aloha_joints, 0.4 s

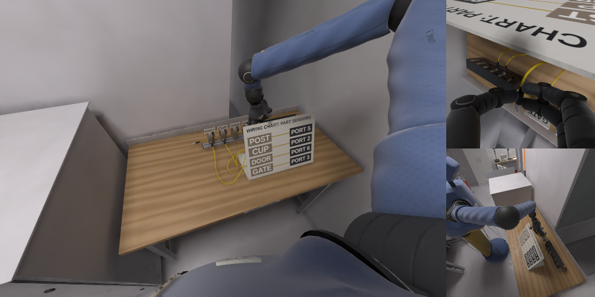R joints 116 41 -134 111 -75 -14 48, 767 -421 194, 23 -40 -89, -25 86 -45, 5, tips 0 -15 158, 15 11 160, -15 12 160. Torso joints 806. Base. Head -15 48. Camera 133 -27 770, 64 -17 -75, -26 -97 0
[2.019, 0.712, -2.331, 1.932, -1.316, -0.236, 0.835, 0.03, 0.000, -0.015, 0.158, 0.015, 0.011, 0.160, -0.015, 0.012, 0.160, 0.806, 0.000, 0.000, 0.000, -0.262, 0.839]

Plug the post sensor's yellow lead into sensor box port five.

[1.995, 0.856, -2.315, 1.733, -1.291, -0.075, 0.486, 0.00, 0.000, -0.008, 0.154, 0.015, 0.005, 0.156, -0.015, 0.006, 0.157, 0.806, 0.000, 0.000, 0.000, -0.261, 0.839]
